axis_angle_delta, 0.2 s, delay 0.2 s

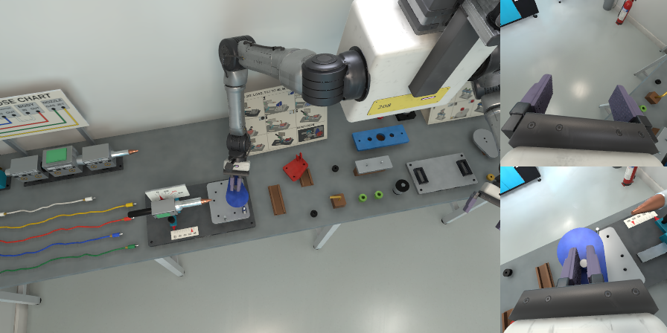R 46 -478 178, 78 -24 -57, -30 -95 0, 13. L 372 278 320, 59 -58 -56, -73 -69 -5, 94. Base. Camera 538 -514 1411, -42 8 -91, 21 98 -1

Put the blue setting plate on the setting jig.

right position: -0.6 -4.7 -5.2; rotation: 0.00 0.00 1.00 1.0; gripper: 0.0
left position: 0.0 0.0 0.0
base: 0.0 0.0 0.0
